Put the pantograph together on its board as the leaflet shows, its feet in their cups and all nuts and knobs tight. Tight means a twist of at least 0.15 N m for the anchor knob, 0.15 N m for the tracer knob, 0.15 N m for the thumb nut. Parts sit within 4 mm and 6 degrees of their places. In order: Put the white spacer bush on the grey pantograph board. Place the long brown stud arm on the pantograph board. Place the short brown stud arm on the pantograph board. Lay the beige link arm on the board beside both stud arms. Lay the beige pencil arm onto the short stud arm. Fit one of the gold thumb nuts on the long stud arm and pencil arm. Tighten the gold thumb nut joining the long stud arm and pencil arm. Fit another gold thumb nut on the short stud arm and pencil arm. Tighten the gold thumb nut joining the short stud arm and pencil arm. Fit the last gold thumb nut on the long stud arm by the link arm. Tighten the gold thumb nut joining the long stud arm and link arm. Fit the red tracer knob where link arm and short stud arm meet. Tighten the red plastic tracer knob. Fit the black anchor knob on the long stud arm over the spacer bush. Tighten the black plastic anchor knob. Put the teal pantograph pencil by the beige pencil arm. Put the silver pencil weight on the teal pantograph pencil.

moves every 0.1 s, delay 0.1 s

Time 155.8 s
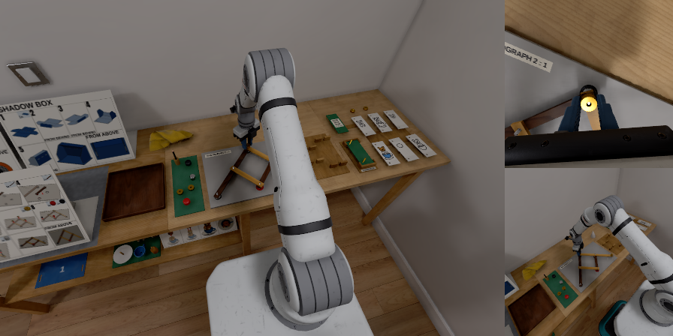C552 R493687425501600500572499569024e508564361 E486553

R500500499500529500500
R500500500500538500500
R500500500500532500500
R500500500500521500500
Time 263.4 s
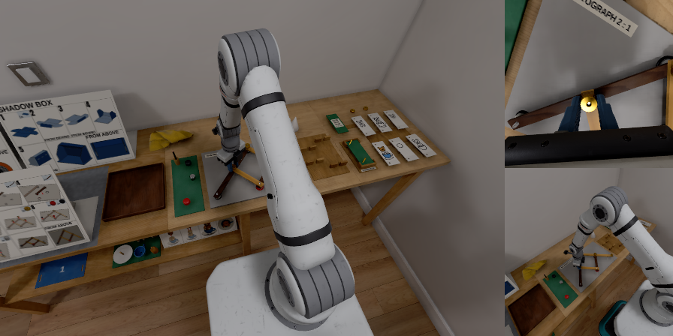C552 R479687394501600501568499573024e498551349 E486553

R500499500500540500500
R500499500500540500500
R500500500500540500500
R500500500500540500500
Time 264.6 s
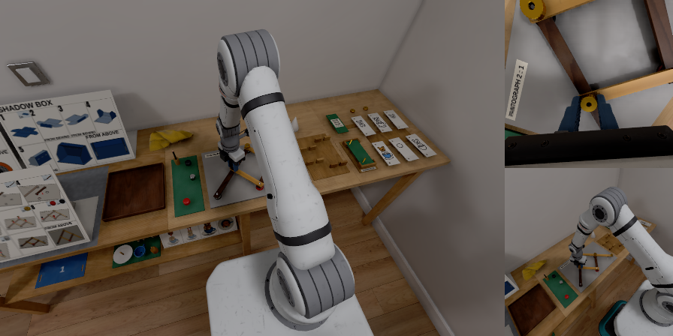C552 R478687395500600499561499421024e498551349 E486553

R500500500501541500500
R500500500500540500500
R500499500500540500500
R500499500500540500500
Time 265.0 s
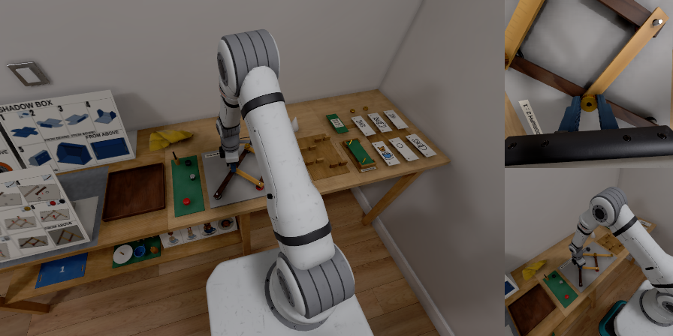C552 R479687396500600499506499400024e498551350 E486553

R500500500500540500500
R500500499500541500500
R500500499500536500500
R500499500500521500500
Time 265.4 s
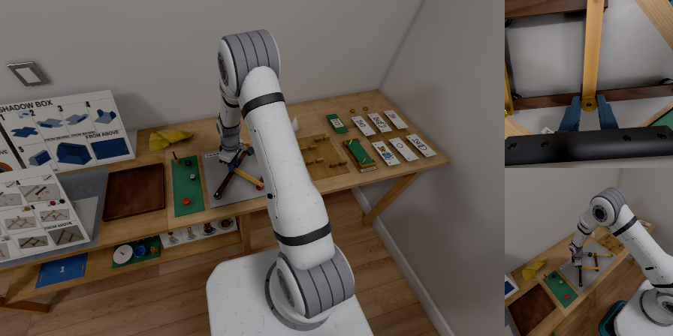C552 R479687396499600499449499414024e498551350 E486553

hold
hold
R500500500500500500515
R500500500500500500514
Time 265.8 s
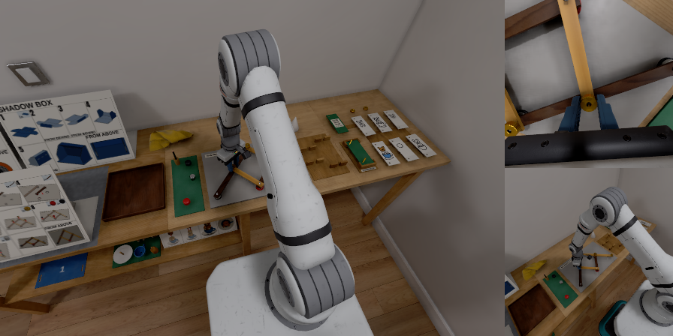C552 R480687396499600499434499425024e498551350 E486553

hold
hold
hold
hold
R500499500500493500500
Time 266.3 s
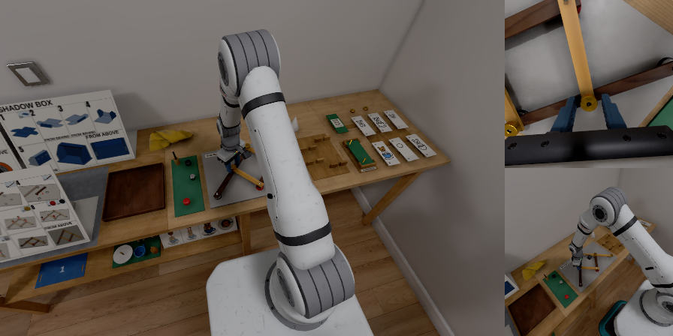C552 R480687396499600499434499425038e498551350 E486553

R500499499500470500500
R500500499500449500500
R501500500500441500500
R501500500500440500500
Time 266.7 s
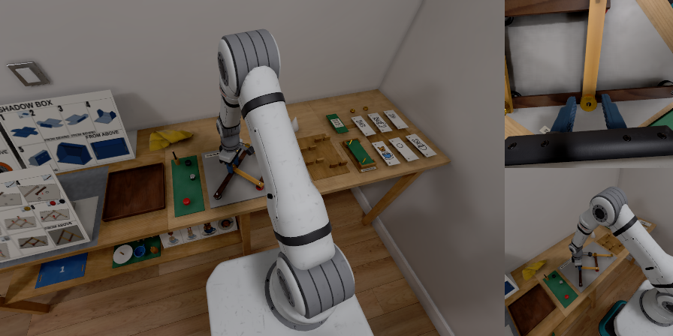C552 R479687396500600499468499405038e498551349 E486553

R500500500500439500500
R500500500500439500500
R500500500500439500500
R500500500500439500500
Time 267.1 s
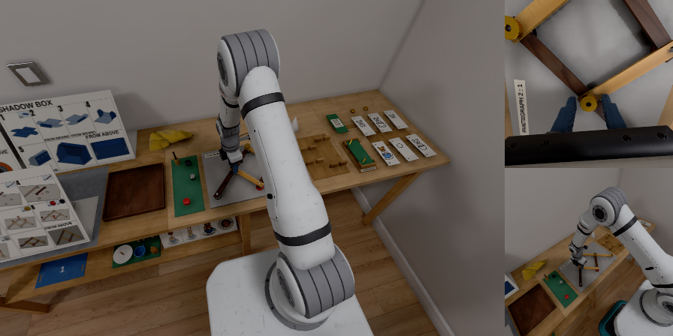C552 R479687395500600499554499416038e498551349 E486553

R500499500500439500500
R500499500500439500500
R500500500501440500500
R499500500501440500500
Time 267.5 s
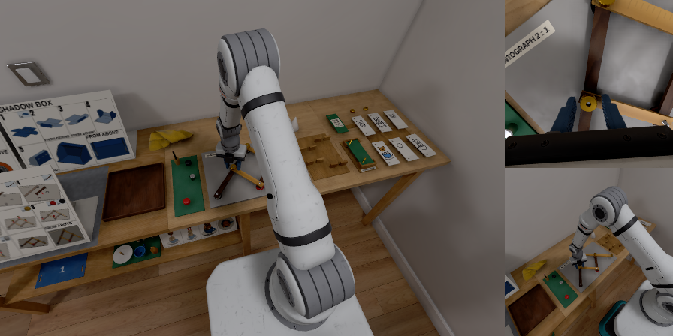C552 R478687395501600500600499490038e498551349 E486553

R499499500500439500500
R500499500500446499500
R501500500500469500500
R500500500500490500500
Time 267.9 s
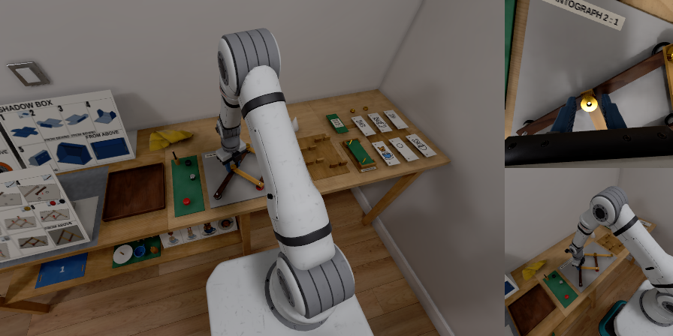C552 R479687394501600501573499569038e498551349 E486553

hold
hold
hold
R500500500500500500494
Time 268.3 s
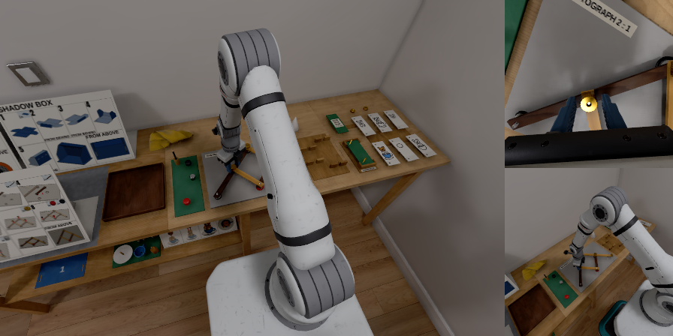C552 R479687394500600501566499575038e498551349 E486553

hold
R500500500500500500494
R500500500500500500494
R500499500500500500494
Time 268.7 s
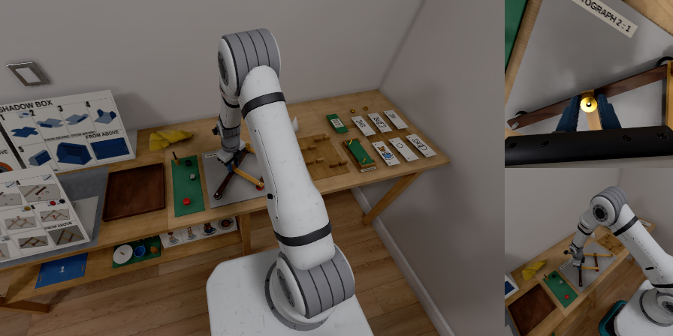C552 R479687394500600501566499575026e498551349 E486553

R500499499500500500494
hold
hold
R500500500500500500494
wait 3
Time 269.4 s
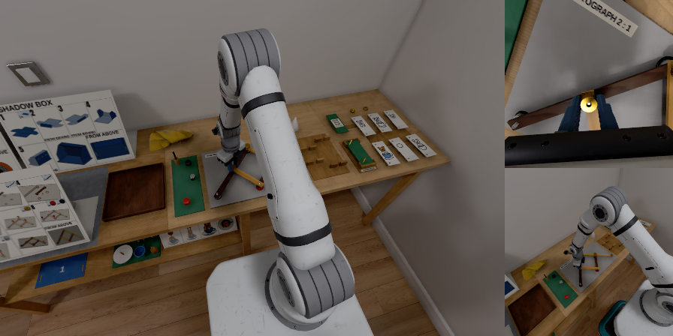C552 R479687394500600501566499575024e498551349 E486553

R500499500500505500500
R500499500500520500500
R500500500500534500500
R500500500500539500500
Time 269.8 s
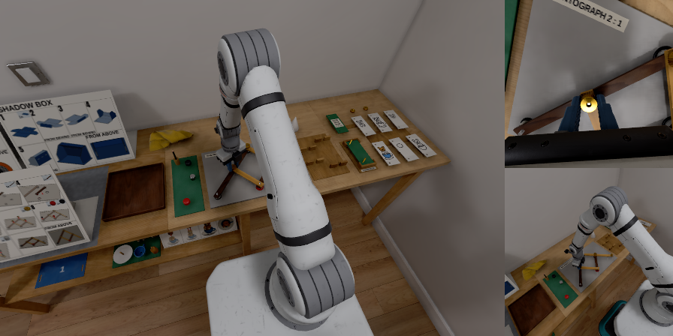C552 R479687394501600501580499561024e498551349 E486553

R500499500500540500500
R500499500500540500500
R500500500500541500500
R500500500500541500500
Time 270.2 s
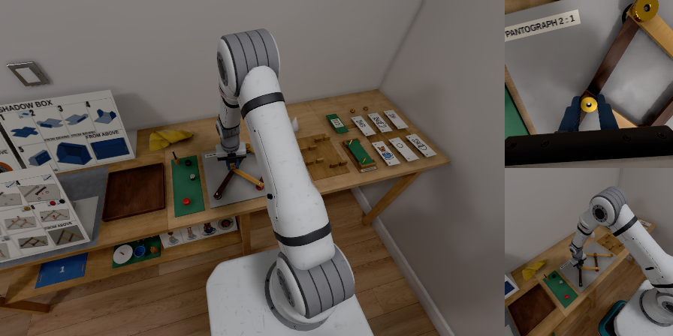C552 R478687394501600500600499506024e497551349 E486553

R500499500500540500500
R501499500500540500500
R500499500500540500500
R500500500500541500500
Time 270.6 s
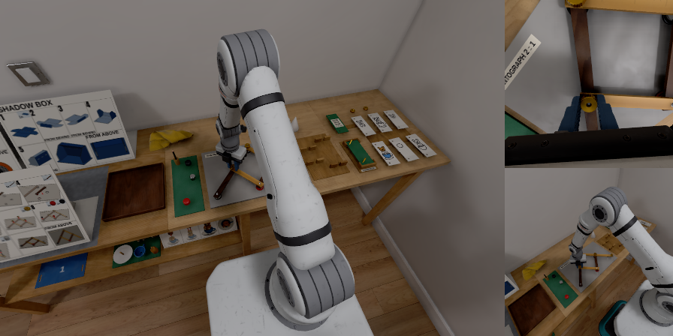C552 R478687395501600499586499449024e497551349 E486553

R500500500500541500500
R500500500500540500500
R500500500500540500500
R500500500500540500500
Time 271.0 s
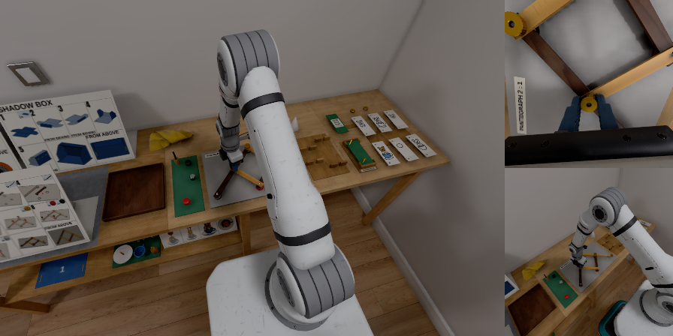C552 R479688396501600499542499409024e497551350 E486553

R500500500500540500500
R501499500500541500500
R501499500500541500500
R500500500500540500500
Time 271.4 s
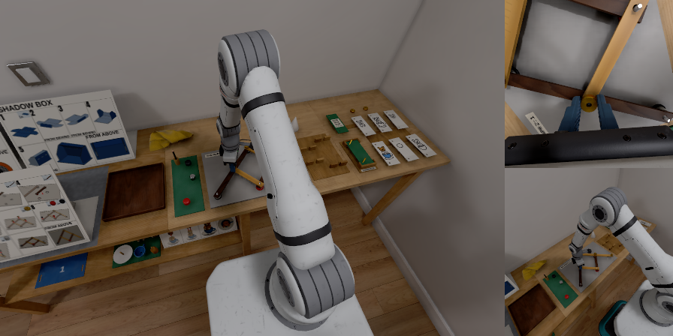C552 R479687396500600499483499401024e498551350 E486553

R500500500501540500500
R500500500501535500500
R500499500500521500500
hold
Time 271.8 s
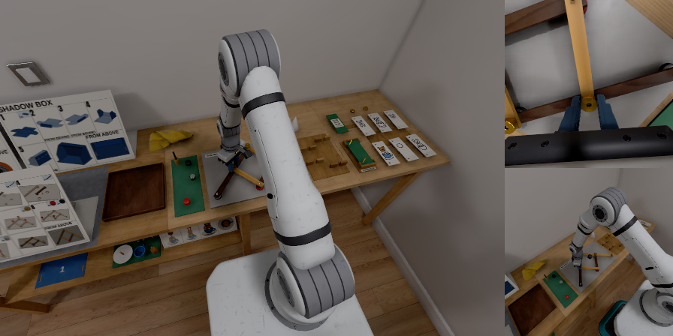C552 R480688396499600499435499424024e498551350 E486553

hold
R500500500500500500515
R500500500500500500514
hold
hold
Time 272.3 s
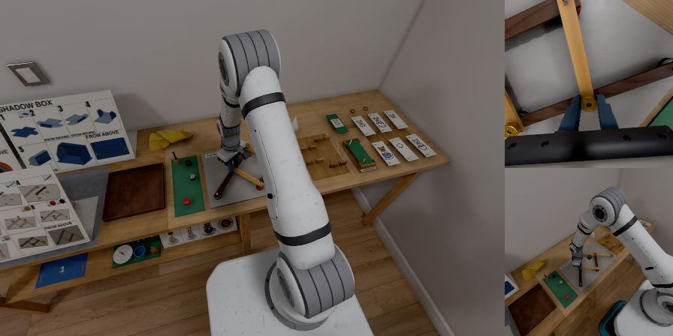C552 R480688396499600499433499425027e498551350 E486553

hold
hold
R500500499500493500500
R500500499500470500500
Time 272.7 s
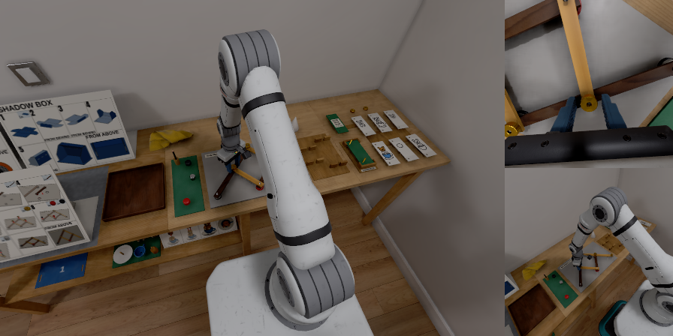C552 R480688396499600499434499425038e498551350 E486553

R500499500500449500500
R500499500500441500500
R500500500500440500500
R500500500500439500500
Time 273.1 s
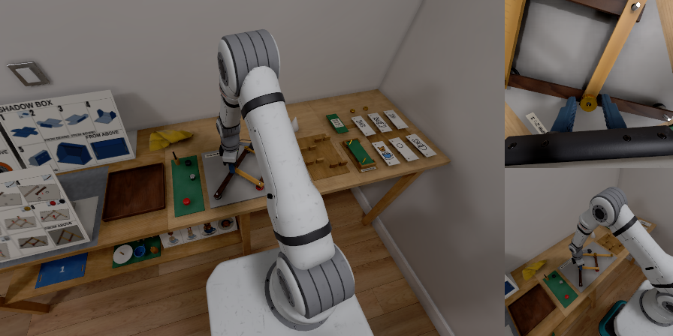C552 R479687396500600499500499400038e498551350 E486553

R501500500500439500500
R500500500500439500500
R500500500500439500500
R500499500500439500500
